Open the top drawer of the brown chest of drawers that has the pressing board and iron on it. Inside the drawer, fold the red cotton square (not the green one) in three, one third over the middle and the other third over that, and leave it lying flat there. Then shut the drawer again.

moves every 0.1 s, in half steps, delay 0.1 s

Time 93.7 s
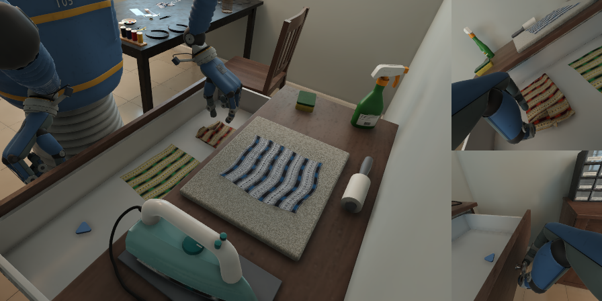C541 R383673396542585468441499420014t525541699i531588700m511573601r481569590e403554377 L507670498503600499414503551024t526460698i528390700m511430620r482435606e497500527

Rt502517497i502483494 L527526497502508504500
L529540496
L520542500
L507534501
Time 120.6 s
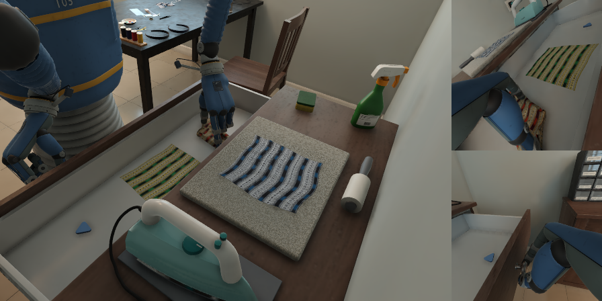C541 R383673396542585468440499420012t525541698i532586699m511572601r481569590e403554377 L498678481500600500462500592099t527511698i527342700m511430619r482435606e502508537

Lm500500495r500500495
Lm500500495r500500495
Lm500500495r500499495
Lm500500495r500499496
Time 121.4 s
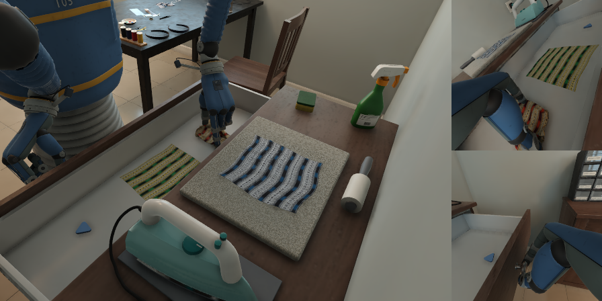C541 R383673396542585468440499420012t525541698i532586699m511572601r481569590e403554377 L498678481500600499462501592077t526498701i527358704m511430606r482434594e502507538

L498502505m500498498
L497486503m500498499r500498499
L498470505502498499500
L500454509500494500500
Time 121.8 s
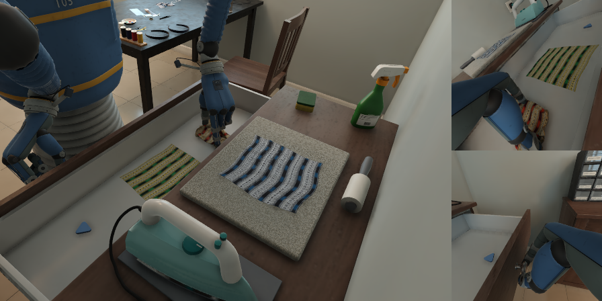C541 R383673396542585468440499420012t525541698i532586699m511572601r481569590e403554377 L498677481500600499462501592076t527496701i527360704m511429602r482432591e502507538

L502446514500490500500
L506454524500482500500
L508468532500476500500
L510478537500472500500t499510497i499482496m500502518r500505516
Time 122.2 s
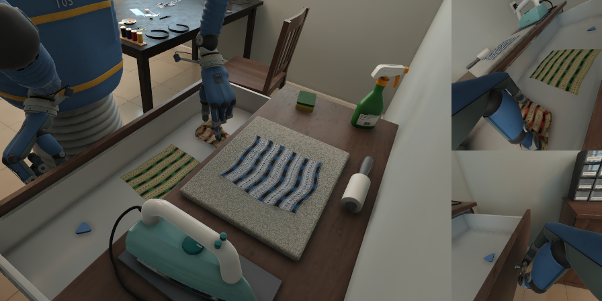C541 R383673396542585468440499420012t525541698i532586699m511572601r481569590e403554377 L498671483500600499458501591073t527494701i527362704m511428602r482431590e501501539

L511482539499470498500t499504497i499488496
L512482541499468498500t499502497i499490496
L512482541499468498500t500494499i500498497
L513482540500468500500t500491499i500504498
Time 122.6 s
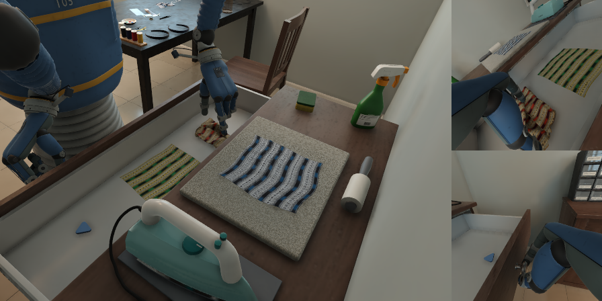C541 R383673396542585468440499420012t525541698i532586699m511572601r481569590e403554377 L500668488501600498445502583082t526499699i526352701m511430619r482436605e501498540

L512484536502472499500t500489500i500509500
Lt500489500i500511500
L502492514t500489500i500512500
Lt500490500i500510500
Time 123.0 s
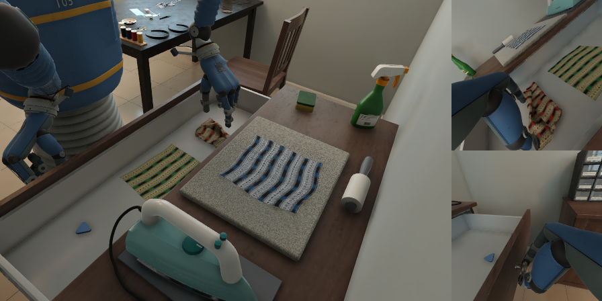C541 R383673396542585468440499420012t525541698i532586699m511572601r481569590e403554377 L502666493501600498433502574067t526487698i526359700m511430619r482436606e500496541

Lt500491500i500511500
R498498501500500500500 L498496501500500500500t500499500i500503500
Lt501493499i501509499m500500496r500499496
Lt501486499i502514499m500501495r500500495
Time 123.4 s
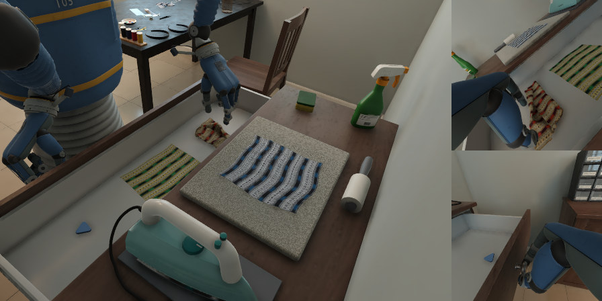C541 R383673396542585468440499420012t525541698i532586699m511572601r481569590e403554377 L502666494501600499432502573050t526477698i526372700m511430619r482436606e500496541

Lt501485499i502515499m500501495r500500495
Lt500488499i501513499m500500495r500500495
Lt499506501i498495501m500500499r500500499
Lt499513501i498488501m500499506r500500507
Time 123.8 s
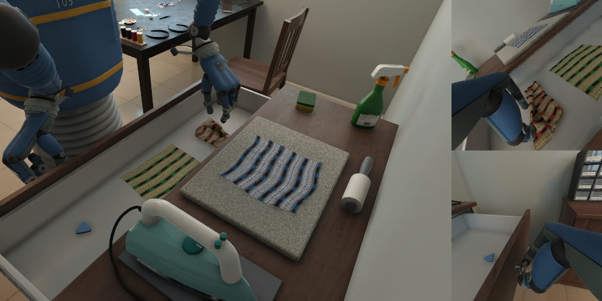C541 R383674396542585468440499420011t526542698i532586699m511572601r481569590e403554377 L502666494501600499432502573028t527463697i528387699m511431613r482435600e500496541

Lm500498506
Lm500500504r500500505
Lm500500502
Lt500494500i500502500
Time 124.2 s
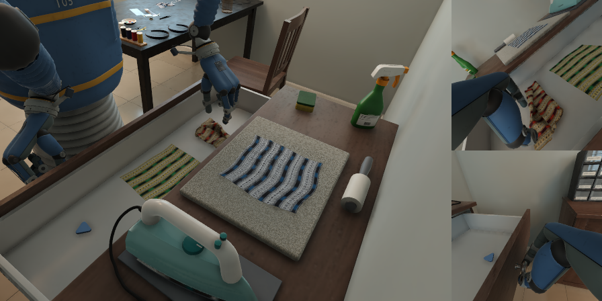C541 R383674396542585468440499420011t526542698i532585699m511572601r481569590e403554377 L502666494501600499432502573047t527475698i526375700m511430618r482436606e500496541

L500498491500494500500t500486500i501510500
L502500479497486499500t500485500i501512500
L506502460497474499500t500488500i501512500
L508504444496464500500t500490500i501512500
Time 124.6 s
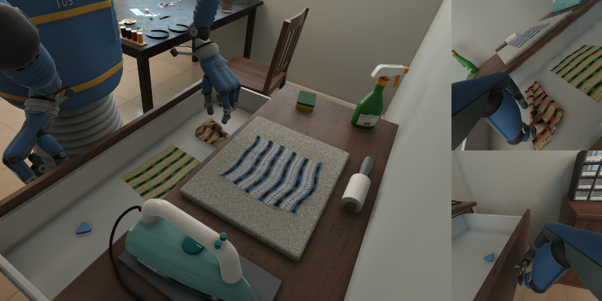C541 R383674396542585468440499420011t526542698i532585699m511572601r481569590e403554377 L503666493501600498429502570028t527462698i527385700m511430619r482436606e500496540

L510506434496456500500t500490500i501512500
L511506427495454498500t500489500i501512500
L511506427495452498500t500494500
L511506427495452498500t500497499i500504499m500500499r500500499
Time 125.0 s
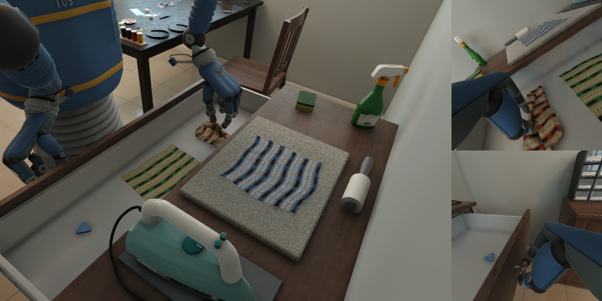C541 R383674396542585468440499420011t526542698i532585699m511572601r481569590e403554377 L505667483502600496415503553009t527449698i529400700m511430619r482436606e498498530

L509506428495452498500t500498500i500504500m499500500r500499500
L510506425495452498500t500498499i500503499
L510508430495454498500t500502501i500499501m500500501r500500501
L510510434495456498500t499500500i500501500
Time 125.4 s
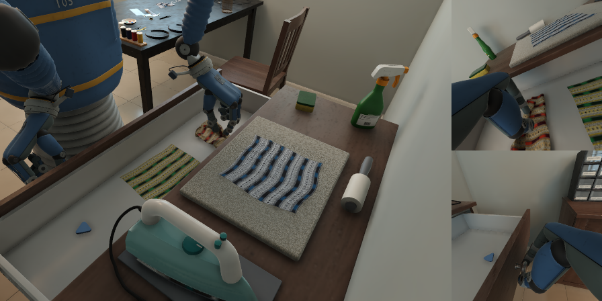C541 R383674396542585468440499420011t526542698i532585699m511572601r481569590e403554377 L507669472503600494405505530004t527447697i529404699m510430619r482435606e493501517

L509518448495466498500t500495499i501505499m500500497r500500498
L508532464497476497500t500497500i500503500m499500500r500501500
L506542480t500495499i500503499m500500499r500500499
L507546490t501493498i501506498m500500497r500500496
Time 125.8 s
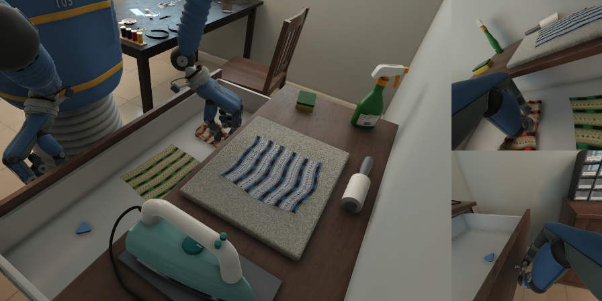C541 R383674396542585468440499420011t526542698i532585699m511572601r481569590e403554377 L509672464505600493401506512000t527444697i530407699m510430619r482436606e489506508

L505536498498492501500t501495498i501505498r500499496
L506522504498484501500t500501500i500498500m500500499r500500499e505534498
L507508506499478503500t499509502i498490502m500500503r500500504
L507500506499476503500t499509502
